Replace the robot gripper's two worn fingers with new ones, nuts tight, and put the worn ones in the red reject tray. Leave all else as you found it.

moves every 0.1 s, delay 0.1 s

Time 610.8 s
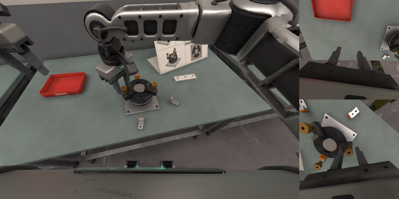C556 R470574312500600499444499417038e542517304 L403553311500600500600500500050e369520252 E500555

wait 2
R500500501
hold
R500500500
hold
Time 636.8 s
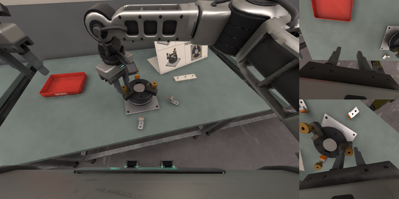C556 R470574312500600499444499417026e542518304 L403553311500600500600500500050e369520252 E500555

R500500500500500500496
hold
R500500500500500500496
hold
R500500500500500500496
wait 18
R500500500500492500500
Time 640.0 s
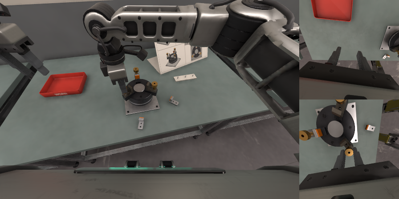C556 R470574312500600499536499407024e542519304 L403553311500600500600500500050e369520252 E500555

R500500500500459500500
R500500500500459500500
R500500500500460500500
R500500500500460500500
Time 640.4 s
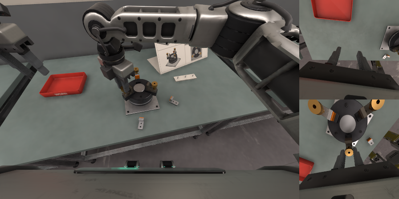C556 R471574312501600500587499450024e542520304 L403553311500600500600500500050e369520252 E500555

R500500500500460500500
R500500500500460500500
R500500500500460500500
R500500501500460500500
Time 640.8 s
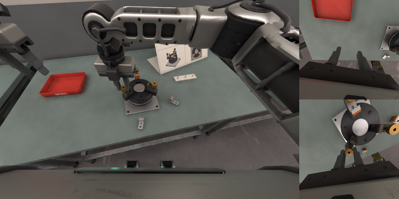C556 R470574312501600500600499500024e542520304 L403553311500600500600500500050e369520252 E500555

R500500501500460500500
R500499500500460500500
R500499500500460500500
R500500500500460500500
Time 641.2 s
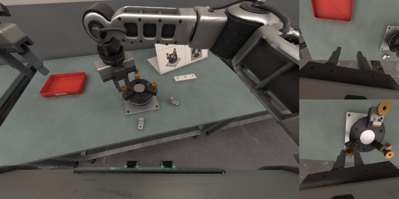C556 R470573312500600500583500556024e542520304 L403553311500600500600500500050e369520252 E500555

R500500500500467500500
R500500500500483500500
hold
hold
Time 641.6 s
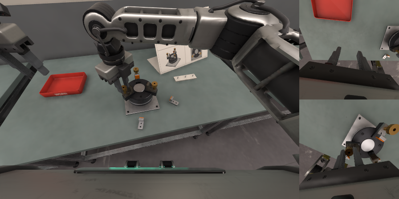C556 R470574312500600500556500583024e542521304 L403553311500600500600500500050e369520252 E500555

R500500500500500500500
hold
R500499500
hold
R500498500
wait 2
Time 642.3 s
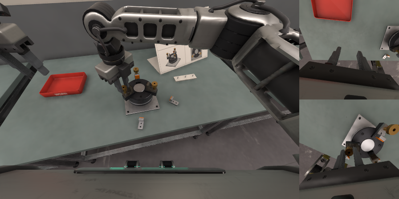C556 R470573312500600500556500583024e542521304 L403553311500600500600500500050e369520252 E500555

R500499500
R500498500
hold
R500499500
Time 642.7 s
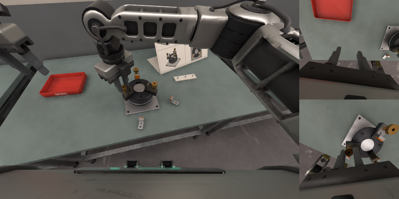C556 R470573312500600500556500583024e542520304 L403553311500600500600500500050e369520252 E500555

R500499500
hold
R500499500
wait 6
R500496500500500500504
R500493500
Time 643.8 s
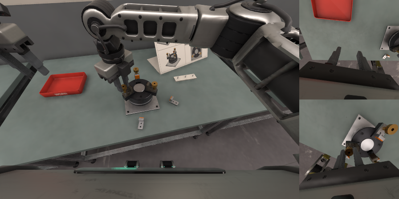C556 R470572312500600500556500583024e542520304 L403553311500600500600500500050e369520252 E500555

R500491500
R500491499
R500491499
R500492500
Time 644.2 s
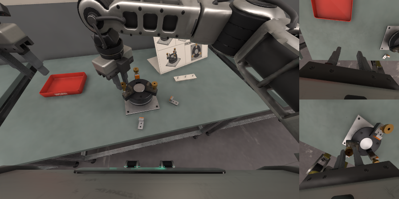C556 R470568312500600500556500583024e542518304 L403553311500600500600500500050e369520252 E500555

R499492501
R499493500
R500495500
hold
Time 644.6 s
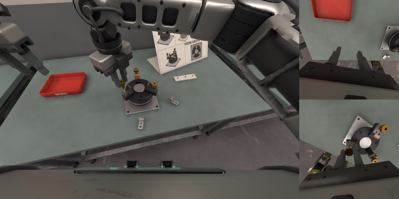C556 R470565312500600500556500583024e542517304 L403553311500600500600500500050e369520252 E500555

hold
hold
R508497499500502500500 L509500500500502500503
R517492499500504500500 L519501500500505500495
R527487499500506500500 L530502501500508500500
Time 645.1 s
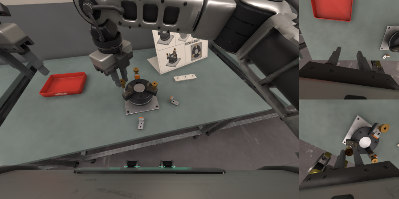C556 R471565312500600500557499582024e543516304 L405553311500600500600500499050e369520252 E500555

R533485499499507500500 L537503501500510500500
R536485499499508500500 L539504501500512500500
R538488499499508500500 L537506501500513500500
R540492499500509499500 L536508501500513500500
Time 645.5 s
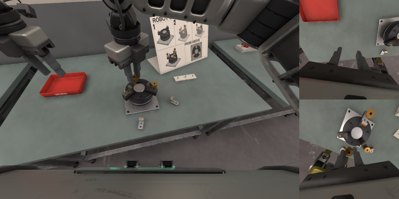C556 R485559312500600500565500576024e556514304 L419554311500600500599500484045e372519261 E500555

R540495498500509499500 L537509501500514500500
R540497497500509500500 L537509502500514499500e515497524
R539498497499509500500 L536508502500514499500
R539499497499509500500 L537506502500514500500
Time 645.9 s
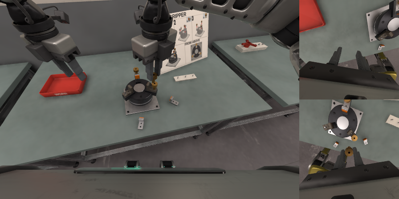C556 R502556311500600500575500567024e572514301 L435558312500600499593500464045e378519271 E500555

R539499498500509500500 L538507501500514500500
R540500499500509499500 L538509502500514500500
R540500498500509499500e534500480 L537510502500514500500
R540500497500509500500 L537512503500513499500
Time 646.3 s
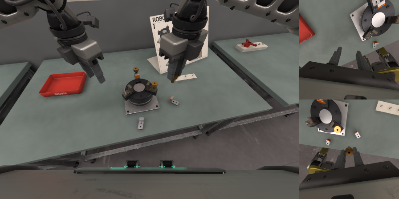C556 R519555310500600500583500556024e588515295 L451560313500600499584500446045e387518282 E500555

R540499496500509500500 L536513504500512499500
R536498497499508500500 L532513504500511500500
R531498498499507499500 L527513504500509500500e522502515
R524499499500505499500 L521511504501507499500
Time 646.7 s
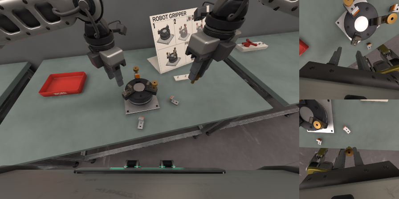C556 R536554308499600500589501545024e602515285 L466565314500600499572500431045e399520292 E500555

R517499499500504500500e513499487 L516507503501505499500
R509499499 L509503501500503500500
R503500500
hold
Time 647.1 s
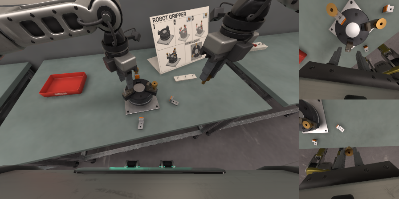C556 R543555308499600500592501539024e608516279 L474569315500600500567500425045e405521296 E500555

L499500500
L500500500500500500503
L501504500
R500500500 L501508501500500500492
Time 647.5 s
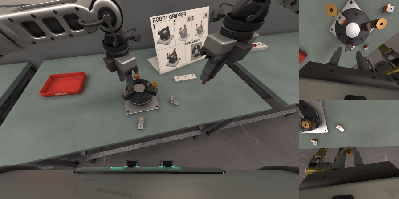C556 R544555308500600500592501539024e608517279 L474570315500600499567500425048e405521296 E500555

L500512501
L500514501500499500491
L501515501
L501515500
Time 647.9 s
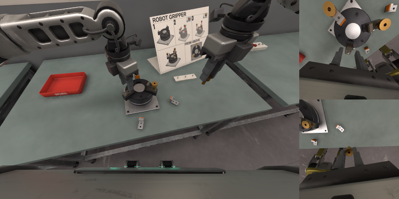C556 R544555308500600500592500539024e608517279 L474574316500600499567500426037e405523296 E500555

L501514500
L500512500501500499497
L500510500
L500507500
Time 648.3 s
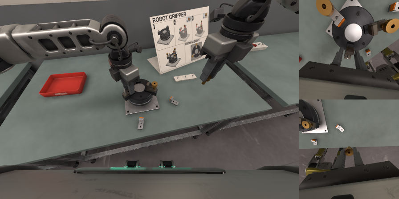C556 R544555308500600500592501539024e608517279 L474580316500600500567500426034e405526296 E500555

hold
hold
L500500500
hold
L500500500500500500466
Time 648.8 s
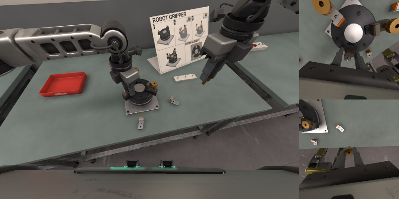C556 R544555308500600500592501539024e608517279 L474582316500600500567500426034e405527296 E500555

hold
hold
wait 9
L500499501
L500497500
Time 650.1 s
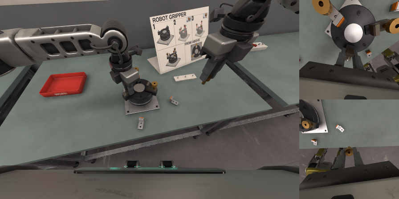C556 R544555308500600500592501539024e608517279 L474582316501600500567500426021e405527296 E500555

L500495500
L500494500
L501494500
L501494500
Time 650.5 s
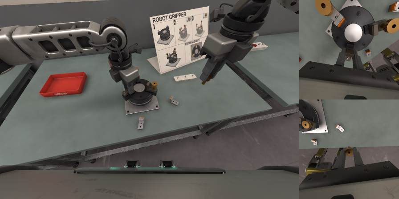C556 R544555308500600500592501539024e608517279 L474580316500600500567500426021e405527296 E500555

L501495500
L501495500
L501494500
L500494500
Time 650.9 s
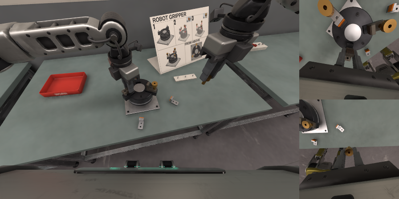C556 R544555308500600500592500539024e608517279 L474578316500600500567500426021e405526296 E500555

L500494500
L500495500
L500496500
hold
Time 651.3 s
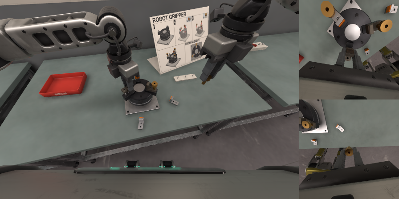C556 R544555308500600500592500539024e608517279 L475575316501600500567500426021e405524296 E500555

hold
L493495499500497500500
L484489499500494500500
L474486501500492500500
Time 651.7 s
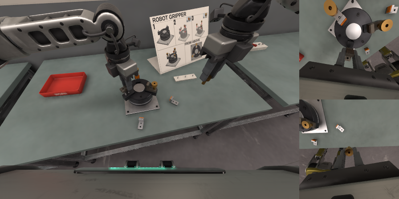C556 R544555308500600500592501539024e607517279 L473574316501600500569500428021e404524296 E500555

L468488504499489500500
L464494508500488500500
L461500510500487501500
L460503510500487501500
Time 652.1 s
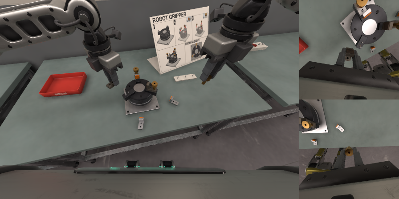C556 R544555308500600500592501539024e608517279 L459570318501600500580500440021e394522289 E500555

L460503511500487500500
L461503512500487500500
L461503512500487500500
L460503511500487501500
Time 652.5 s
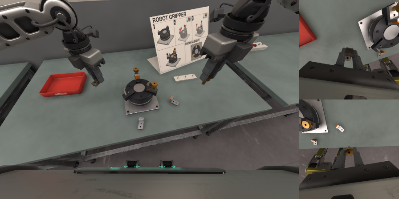C556 R544555308500600500592501539024e608517279 L441571323501600500590500457021e385524280 E500555

L459503511500487501500
L460502511500487500500
L460500511500487500500
L460502511500487500500
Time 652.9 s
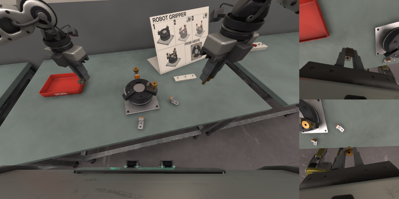C556 R544555308500600500592501539024e608517279 L424572327501600500597499475021e379524273 E500555

L461505512500487501500e493498489
L461508511500487501500
L462510510500488500500
L463514509500488500500
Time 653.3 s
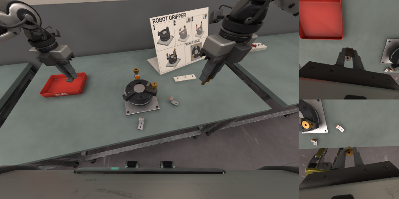C555 R547558313500600500592500539024e611519285 L408579338500600499600499497021e379528272 E500555

L464516509501487501500
L464516509501487501500
L463516510500487500500
L463516511500488500500
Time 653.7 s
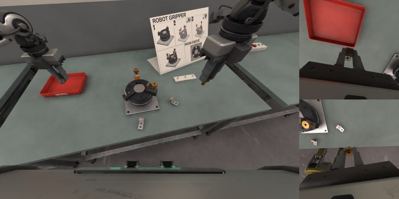C555 R547558313500600500592501539024e611519285 L392585342500600500599500516021e378530271 E500555

L465518510500489500500
L471522509501491501500
L476526507501493501500
L484529505500496500500
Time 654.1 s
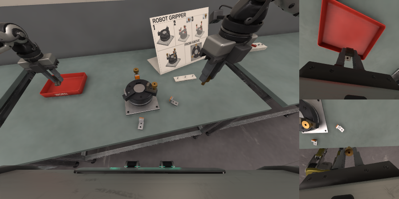C555 R547558313500600500592500539024e611519285 L380594345500600500596500529021e379532273 E500555

L490529503500498500500
L494524501
L496517501
L498509501
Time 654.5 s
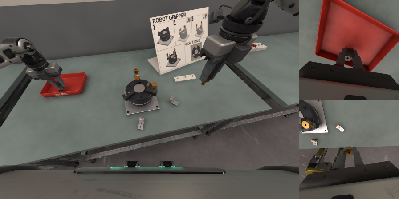C555 R547558313500600500592500539024e611519284 L376605346500600500595500531021e381536276 E500555

L500503500
hold
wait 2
L500501500
L499503500
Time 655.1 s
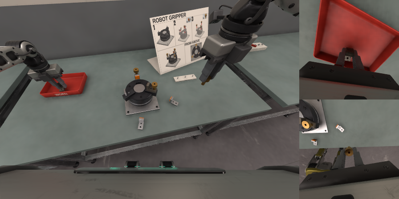C555 R547558313500600500592500539024e611519285 L376606347500600500595500531021e382537276 E500555

L499505500
L500505500
L500504500
L500504500
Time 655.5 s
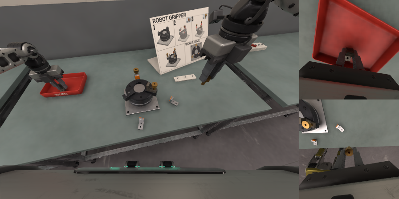C555 R547558313500600500592500539024e611519285 L375608347500600500595500531021e382538276 E500555

L499505500
L499504500
L500500500
hold
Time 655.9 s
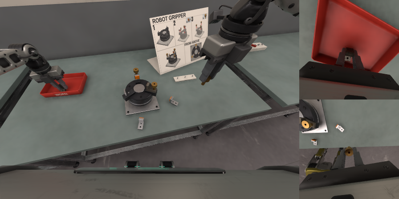C555 R546558314500600500592501539024e610519285 L375609347500600500595500531021e382538277 E500555

hold
hold
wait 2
L500500500500500500524
hold
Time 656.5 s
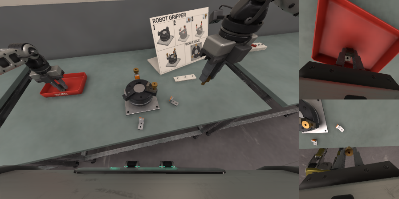C555 R547558313500600500592501539024e611519285 L375609347500600500595500531021e382538276 E500555

hold
hold
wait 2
L500490499
L502479499
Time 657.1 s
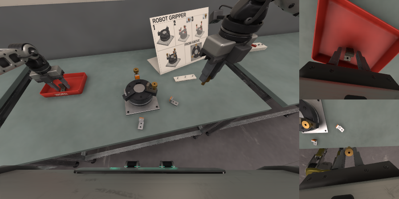C555 R547558313500600500592500539024e611519285 L375609347500600500595500531045e382538276 E500555

L504467499
L507461498
L513464493500501500500
L520471488500502500500
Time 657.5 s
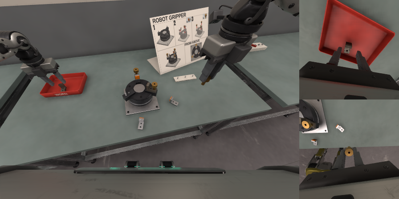C555 R547558313500600500592500539024e611519285 L377596346500600500595500531045e380534274 E500555

L526477484500502500500
L531480481500502500500
L534483479499502499500
L536485478499503499500
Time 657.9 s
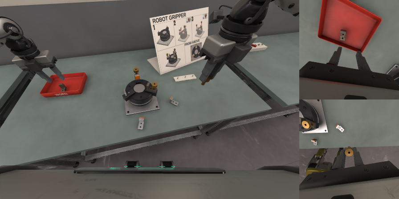C555 R547558313500600500592501539024e611519285 L388585340499600501596500529045e376530268 E500555

L535486477
L534487477500503500500
L535489478500503500500
L537490478499504499500
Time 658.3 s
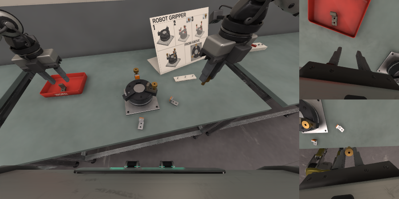C555 R547558313500600500592501539024e611519285 L402579330499600501597500525045e374529263 E500555

L538493478499504499500
L538496478499505500500
L539498479499505500500e503497508
L540499479500505499500
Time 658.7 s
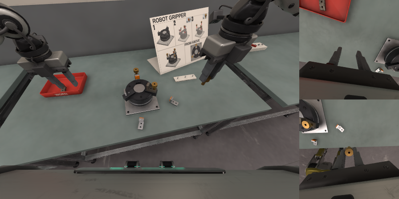C555 R547558313500600500592500539024e611519285 L418576320499600500598501519045e375528264 E500555

L540500479500505499500
L539501478499506499500
L538500478499506500500
L539500478500505500500e512498522
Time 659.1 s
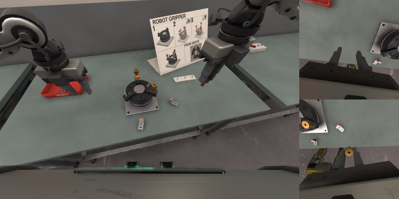C555 R547560314500600500592500539024e611520285 L438577310500600500600500510045e378530272 E500555

Re499503500 L540500478500505499500
L540501479500505499500e519499528
L538501479500505500500
L538501481500506500500
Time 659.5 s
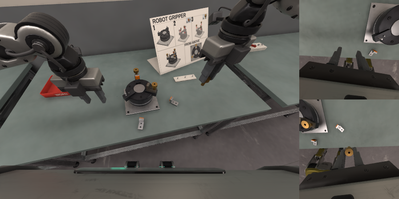C555 R547558314500600500592500539024e611519285 L455576301500600501600500502045e387528284 E500555

L538507484499506500500
L539510490499505499500
L540514494500505499500e538506529
L540517496500505500500
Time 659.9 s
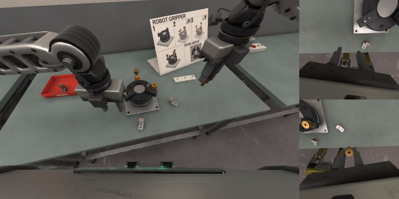C555 R547560314500600500592500539024e611520285 L469579295500600500600500495045e397531294 E500555

L539520498500504500500
L535522499500504499500
L524526501500503499500
L515526503
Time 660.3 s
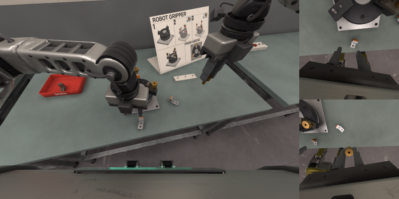C556 R543555308500600500592501539024e607516279 L484585289500600500599500488045e413533300 E500555

L508523504
L504518504
L501510502
hold
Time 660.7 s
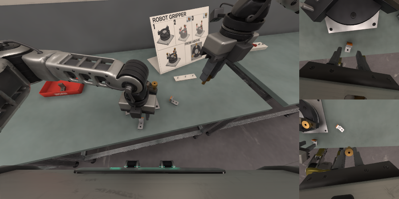C556 R544555308500600500592501539024e608517279 L487594290500600500599500487045e416537300 E500555

hold
L500503500500501500503
L500508500500501500495
L499512499
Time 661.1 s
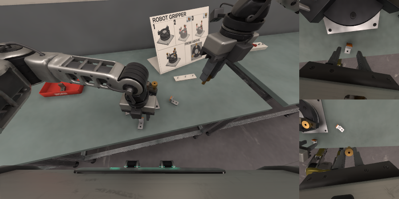C556 R544555308500600500592501539024e608517279 L487595290500600500599500487044e415537300 E500555

L499515498500500500496
L500516499
L500515499
L500513500
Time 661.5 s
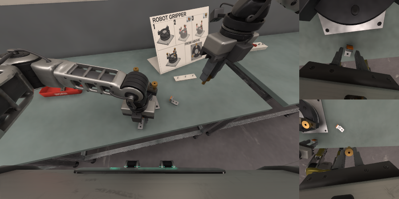C556 R544555308500600500592501539024e608517279 L487601290500600500599500486036e415540299 E500555

L499512500500501500497
L499509499
L500506499
L500503500
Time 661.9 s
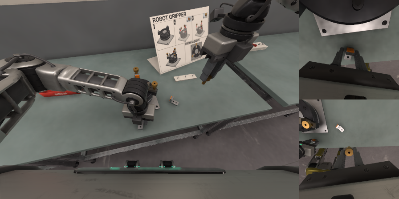C556 R544555308500600500592501539024e608517279 L487606289500600500599500486033e415543298 E500555

hold
hold
L500500500500500500467
hold
hold
